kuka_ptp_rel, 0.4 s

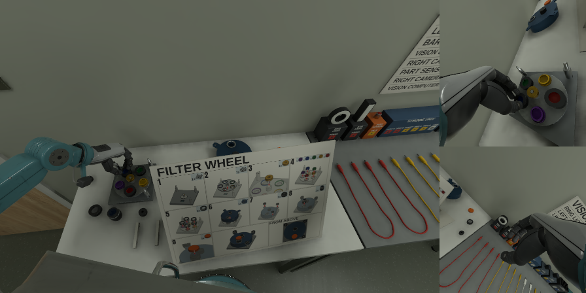R joints 41 56 5 99 70 -98 -12, 471 -438 343, 0 0 -100, 92 39 0, 34, tips 15 22 124, 24 71 125, 6 71 125. L joints -7 55 -3 105 59 -48 -11, 406 389 55, 0 0 -100, -92 38 0, 13, tips 15 -32 125, 24 -60 125, 6 -60 125. Torso joints 370. Base. Head 10 52. Camera 122 13 619, 60 11 -79, 18 -98 0

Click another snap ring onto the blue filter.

R: GRIP(34.1)
L: PTP_REL {A1 0.17, A2 -0.34, A3 -0.37, A4 -0.52, A5 -0.12, A6 0.32, A7 -0.38}
L: GRIP(0.0)
L: SET_thumb({thumb_x 0.5, thumb_y -4.8, thumb_z -1.5})
L: SET_index({index_x 0.1, index_y 4.1, index_z -1.1})
L: SET_middle({middle_x 0.5, middle_y 1.4, middle_z -1.1})
